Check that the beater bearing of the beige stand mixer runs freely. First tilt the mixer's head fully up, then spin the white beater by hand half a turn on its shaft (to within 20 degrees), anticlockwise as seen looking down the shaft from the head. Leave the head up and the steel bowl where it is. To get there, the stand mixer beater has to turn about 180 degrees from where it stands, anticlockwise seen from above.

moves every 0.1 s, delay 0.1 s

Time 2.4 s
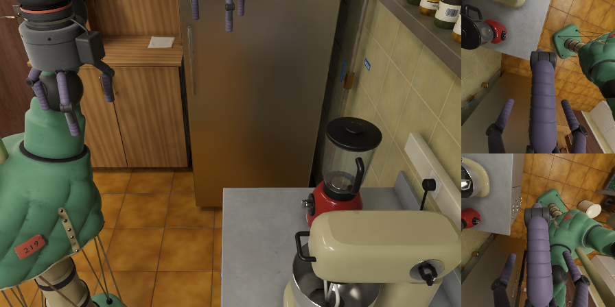C538 R442582380500600500429500430102e354530381 L498571453500600500429500430102e419528487

R498499500 L498498500
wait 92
L498508493501501497500
L500518486502503495500
L501531475504505491500
L503540468505506489493
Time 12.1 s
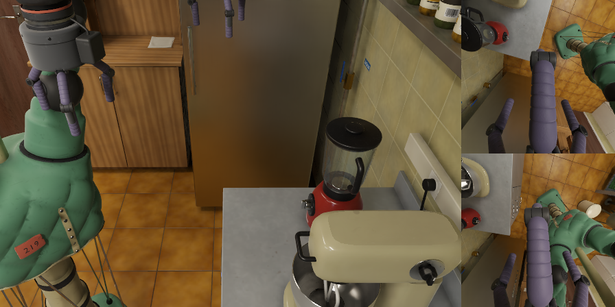C538 R442582380500600500429500430102e354530381 L499576450504600502427504431102e418528488

L505547462505507487500
L507550460505508486486
R498498500 L507551459505508485500
L507551459506508485486
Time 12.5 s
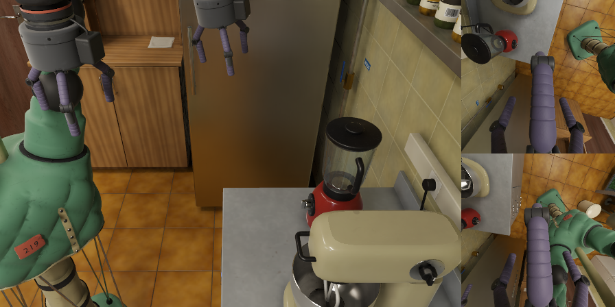C538 R442582380500600500429500430102e355530381 L501592437519598508424519438088e420528486

L506552458506508485500
L506552457506508485491
L506553456506509484500
L507553456506509484490
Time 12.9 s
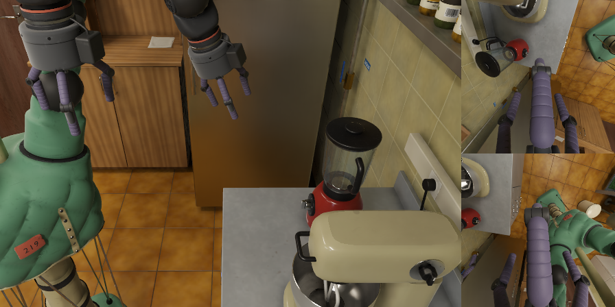C538 R442581380500600500429500430102e355530381 L503607425533594512423534446072e423529482

L508553457506509484500
L509554458506509483487
L510553458506510483500
L511553458506510482500
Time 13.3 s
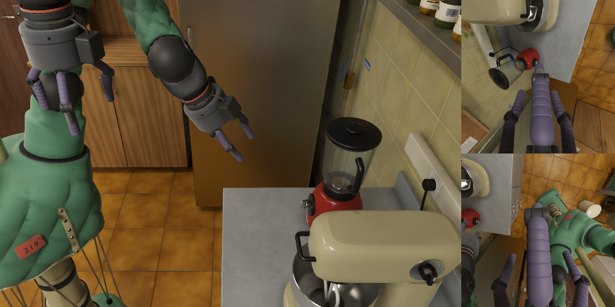C538 R442581380500600500429500430102e355530381 L506625412551585514426551456052e431532471

L512552457507511481500
L513551458507511480500
L515550460508511479500
L517547463508511479500
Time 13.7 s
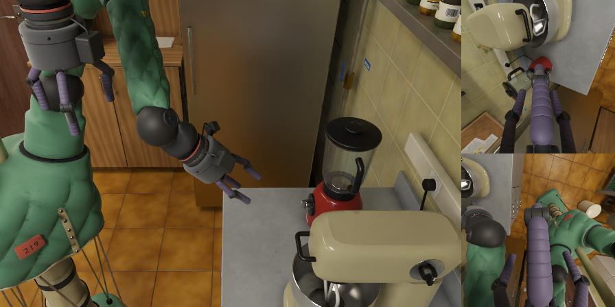C538 R442581380500600500429500430102e354530381 L511642398568572514434568469052e441540454

L519543467508511479500
L521537471508512479500
L522532475508512479500
L522527479508512479500
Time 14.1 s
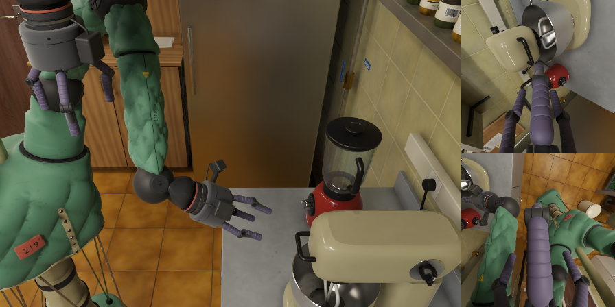C538 R442581380500600500429500430102e354530381 L517657387584554510448584484052e449555437

L522521484507511480500
L522514489507510481500
L519508494505508484500
L515504498504506488500
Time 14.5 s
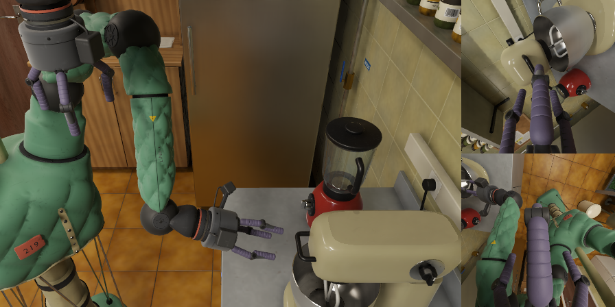C538 R442581380500600500429500430102e354529381 L525665381595533502468595497052e456571428

L509500500502504492500
hold
hold
hold
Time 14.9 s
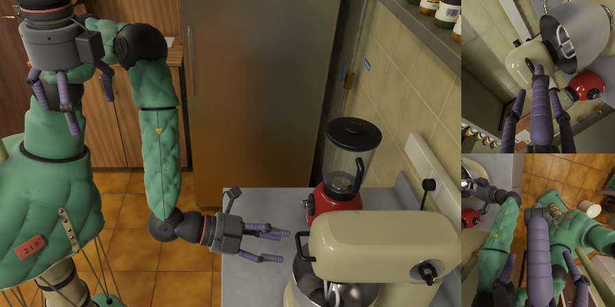C538 R442581380500600500429500430102e354529381 L528665381597526499474597500052e458575428

hold
hold
hold
L497497501
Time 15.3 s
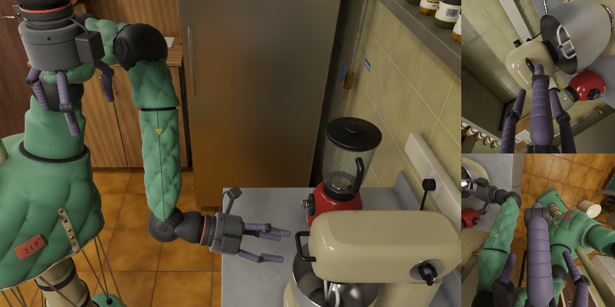C538 R442581380500600500429500430102e354529381 L528665381597526499474597500052e458575428

hold
hold
hold
hold
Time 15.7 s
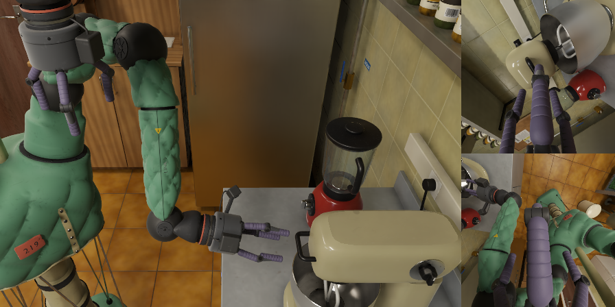C538 R442581380500600500429500430102e354529381 L527665382597526499474597500052e458574428

hold
hold
L508500500
L518503500
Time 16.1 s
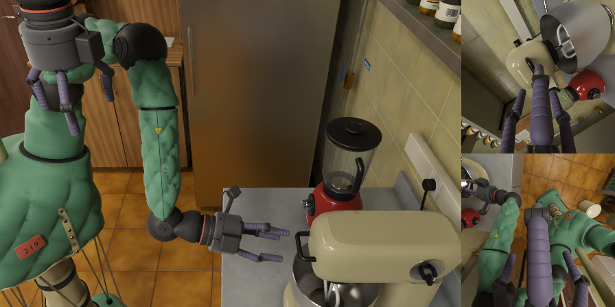C538 R442581380500600500429500430102e354529381 L527665382597526499474597500052e458574428

L526506500
L527507500500500500484
L523505500
L518503500
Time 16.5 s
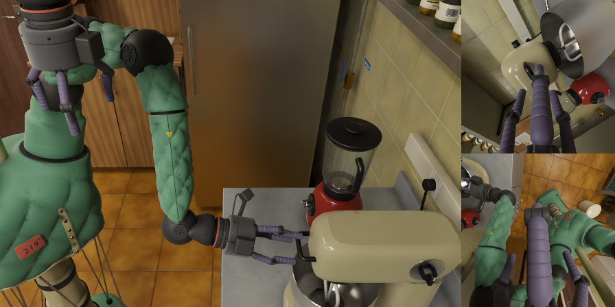C538 R442581380500600500429500430102e354529381 L537668381597526500474597500052e462579428

L510501500
L505499500
hold
L499497500500500500476
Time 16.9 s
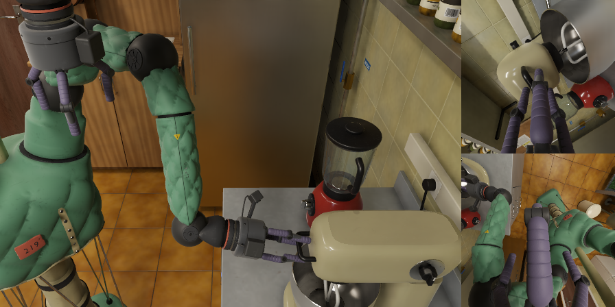C538 R442581380500600500429500430102e354529381 L540668381597526499474597500036e463580429

hold
hold
hold
hold
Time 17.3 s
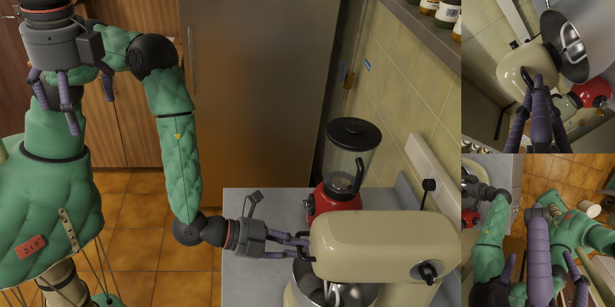C538 R442581380500600500429500430102e354529381 L540668381596526499474596500018e463580429

L500490500501500500493
L501482500501500502504
L504470500500500503500
L508459500500500505500
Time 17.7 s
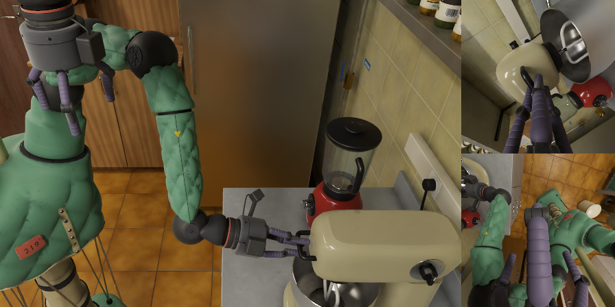C538 R442581380500600500429500430102e354530381 L540667381596528500472596500018e463579429

L514447500500500505500
L519437500500500507500
L524434499500501508500
L529434498500501509500
